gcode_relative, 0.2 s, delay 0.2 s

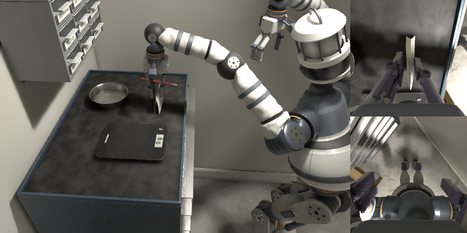R 279 36 185, 0 0 -100, 0 -100 0, 120. L 493 390 66, 0 0 -100, -73 -69 0, 21. Camera -225 930 685, 58 -51 -64, -66 -75 0

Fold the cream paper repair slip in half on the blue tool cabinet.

T1 G91 G1 X0.0 Y0.0 Z0.0 A0.0 B0.0 C0.0 S120.0
T2 G91 G1 X-0.1 Y0.1 Z3.5 A0.0 B0.0 C0.0 S12.6
